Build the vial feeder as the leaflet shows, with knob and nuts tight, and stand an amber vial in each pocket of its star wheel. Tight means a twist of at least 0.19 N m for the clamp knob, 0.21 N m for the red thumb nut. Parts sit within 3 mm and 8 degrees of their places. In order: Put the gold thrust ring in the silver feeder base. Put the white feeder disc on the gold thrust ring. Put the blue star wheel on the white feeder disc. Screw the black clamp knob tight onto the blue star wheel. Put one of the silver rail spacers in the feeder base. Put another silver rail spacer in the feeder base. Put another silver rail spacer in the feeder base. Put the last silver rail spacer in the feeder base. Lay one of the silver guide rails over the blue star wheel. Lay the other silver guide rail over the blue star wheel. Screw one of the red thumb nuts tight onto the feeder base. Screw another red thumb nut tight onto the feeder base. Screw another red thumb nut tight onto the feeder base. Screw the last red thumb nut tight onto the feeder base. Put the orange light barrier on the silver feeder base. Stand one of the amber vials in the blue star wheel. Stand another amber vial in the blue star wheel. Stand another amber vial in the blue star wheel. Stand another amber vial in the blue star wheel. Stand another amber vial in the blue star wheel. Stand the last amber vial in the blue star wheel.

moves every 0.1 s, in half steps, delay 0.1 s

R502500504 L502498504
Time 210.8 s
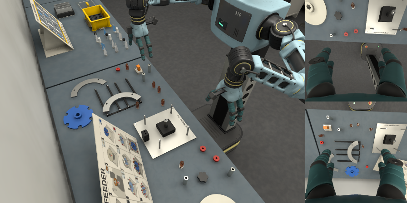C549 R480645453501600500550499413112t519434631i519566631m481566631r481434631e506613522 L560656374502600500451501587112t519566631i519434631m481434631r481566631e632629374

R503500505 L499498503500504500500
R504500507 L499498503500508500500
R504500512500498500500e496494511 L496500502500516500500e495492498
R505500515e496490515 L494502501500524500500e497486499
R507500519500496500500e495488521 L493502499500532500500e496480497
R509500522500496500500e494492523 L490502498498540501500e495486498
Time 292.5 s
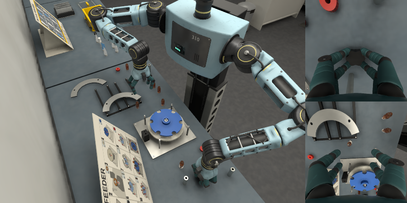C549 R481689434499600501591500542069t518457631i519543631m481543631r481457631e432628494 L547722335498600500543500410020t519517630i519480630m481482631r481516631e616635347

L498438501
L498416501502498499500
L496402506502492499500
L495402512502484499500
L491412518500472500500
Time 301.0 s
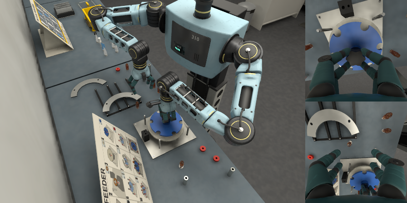C549 R481689434499600501591500542069t518457631i519543631m481543631r481457631e432627494 L510699396502600500475501597020t518517630i519481630m481482630r481516631e567652347

hold
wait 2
L502500499500504500500
L502500499498536501500
L502500499499574503500
L502500499501606502500
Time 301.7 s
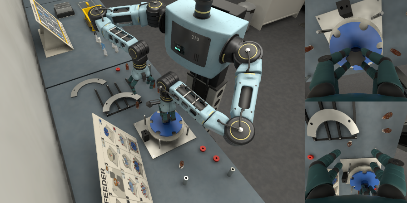C549 R481689434499600501591500542069t518457631i519543631m481543631r481457631e432627494 L510699396502600499483501599020t518517630i519481630m481482630r481516631e567652347

L502500499500620500500
L502500499500626500500
L502502499500628500500
L503500501500628500500
L503500501500628500500
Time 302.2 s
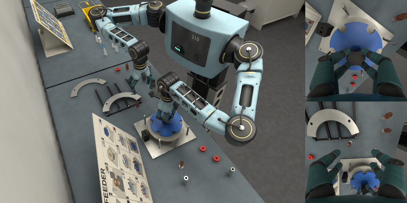C549 R481689434499600501591500542069t518457631i519543631m481543631r481457631e432627494 L510699397501600498560501580020t518517630i519481630m481482630r481516631e567648345

L503500501500628500500
L503502501500628500500
L503500501500628500500
L503500501500630500500
L503500501502630499500
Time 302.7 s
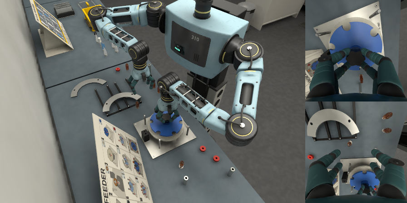C549 R481689434499600501591500542069t518457631i519543631m481543631r481457631e432627494 L511699396499600498600501506020t518517630i519481630m481482630r481516631e566644343

L503500501502630499500t500490497
L503502501500628500500
L503500501500628500500
L503500501500628500500
L503500501500628500500
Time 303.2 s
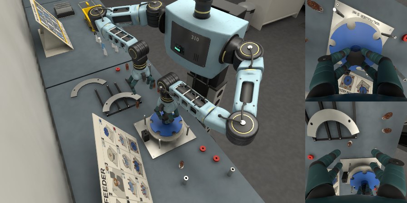C549 R481689434500600501591500542069t518457631i519543631m481543631r481457631e432627494 L511699396498600500568501427020t519517630i519481630m481482630r481516631e565641342

L503502501500628500500
L503502501500628500500
L504500503500630500500
L505500502500630500500
L504500500500630500500
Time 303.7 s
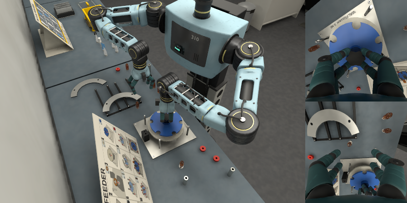C549 R481689434500600501591500542069t518457631i519543631m481543631r481457631e432627494 L510699395498600501488501401020t519517630i519481630m481482630r481516631e564637342

L504502500499628498500
L504502500499628498500
L504500500500628500500
L504500500500628500500
L504500500500628500500
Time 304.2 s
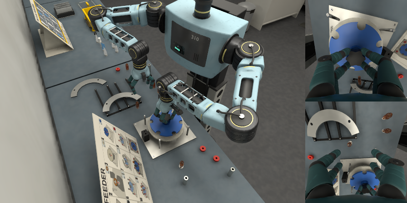C549 R481689435500600501591500542069t518457631i519543631m481543631r481457631e432627494 L510699395500600502421501438020t519517630i519481630m481482630r481516631e563634341

L504502500500628500500
L504502500500624500500
L504502500500594500500
L504502498500556500500
hold
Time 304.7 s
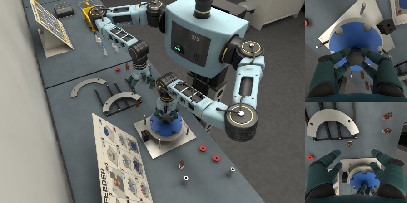C549 R481689435500600501591500542069t518457631i519543631m481543631r481457631e432627494 L510699396502600501402501521020t519517630i519481630m481482630r481516631e562631341

L504500498
L504500498498502501500
hold
hold
hold
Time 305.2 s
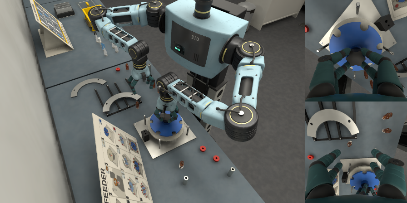C549 R481689435500600501591500542069t518457631i519543631m481543631r481457631e432627494 L510699396501600501404501528020t519517630i519481630m481482630r481516631e562631341

hold
L504498498
hold
hold
hold
hold
hold
hold
hold
hold
hold
L502498499
hold
hold
Li500516494m500517493r500482492
Lt500491497i500514496m500514495r500484494
Lt500492497i500512496m500513495r500486494
Lt500493498i500511497m500512496r500487495
Lt500494498i500510497m500511497r500488496
Lm500510497
Li500509497r500489496
hold
Lt500495498m500510497
Lm500509497
Lr500490496
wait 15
L503500501500500500500t500497500i500504499m500504499r500495499
Lt500499500i500499500m500499500r500499500
Lt500502500i500498500m500498500r500502500
Lt500504500i500496500m500496500r500504500
hold
hold
Lt500502500i500500501m500498500r500504500
Li500500501
Lt499502500
Lm500499500
hold
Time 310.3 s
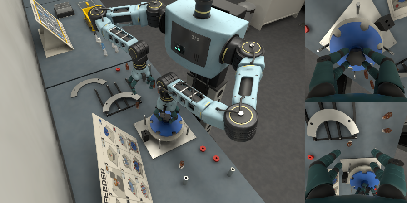C549 R481689434499600501591500542069t518457631i519543631m481543631r481457631e432627494 L510699396502600501404501528031t519523631i519476632m481476631r481524631e561631341

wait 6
L503498501500486500500
L502498499500462500500
L502498499500438500500
L501500502500422500500
L501500502500416500500
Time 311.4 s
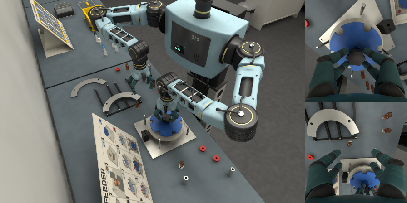C549 R481689434500600501591500542069t518457631i519543631m481543631r481457631e432627494 L510699396501600501401501513032t518524631i519476632m481476631r481524631e562632341

L501500502498416501500
L501500502498416501500
L503500501500416500500i500500499
L504500503500414500500
L502498504500414500500
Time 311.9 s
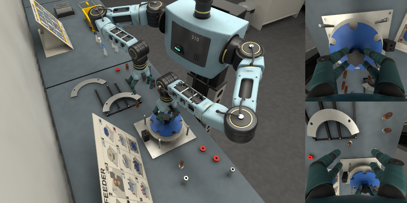C549 R481689434499600501591500542069t518457631i519543631m481543631r481457631e432627494 L510699396501600501410501457032t518524631i519476631m481476631r481524631e562634342

L502500504500414500500
L501500502500414500500
L503500501500414500500
L503500501500416500500
L503500501500416500500
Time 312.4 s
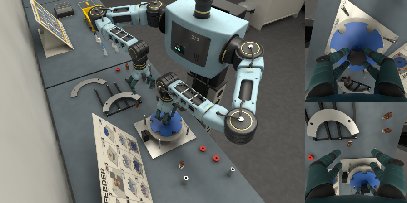C549 R481689434500600501591500542069t518457631i519543631m481543631r481457631e432627494 L510699396500600502449501414032t518524631i519476631m481476631r481524631e563638342

L503500501500416500500
L503498501500414500500
L501498502498414501500
L501498502500428500500
L503500501500454500500
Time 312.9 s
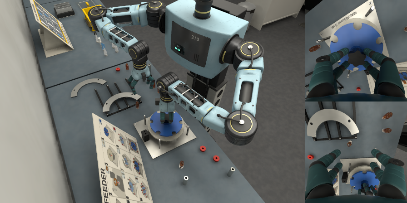C549 R481689434499600501591500542069t518457631i519543631m481543631r481457631e432627494 L511699396499600501504501400032t518524631i519476631m481476631r481524631e564641343

L503500501500478500500
hold
hold
L503500501
hold
hold
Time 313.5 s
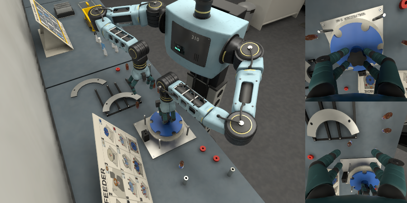C549 R481689434499600501591500542069t518457631i519543631m481543631r481457631e432627494 L511699396499600501524501403032t518524631i519476631m481476631r481525631e564642343

Lt500496500i500504500m500505500r500494500
hold
Lt500496500
Lt500496500i500504500m500505500r500500499
Lt500496500i500504500m500505500
Lt500496500i500499500
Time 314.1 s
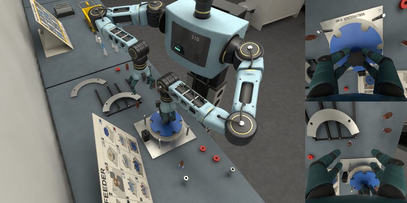C549 R481689434499600501591500542069t518457631i519543631m481543631r481457631e432627494 L511699396499600501524501403025t518520631i519479631m481480631r481522632e565642343

Lt500501500m500505500
Lt500497499i500504499m500504499r500494499
Lt500494497i500510497m500509496r500489497
Lt500495498i500508498m500506497r500492498
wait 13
L501498502500506500500
L501498502500520500500
L501498502500532500500
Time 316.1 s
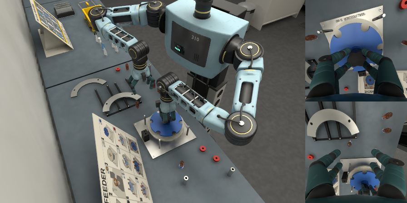C549 R481689434499600501591500542069t518457631i519543631m481543631r481457631e432627494 L511699396499600501524501403021t518518630i519481631m481484631r481522631e565642343

L501498502500538500500
L503498501500542500500
L503498501500542500500
L503498501500542500500
L501498502500542500500
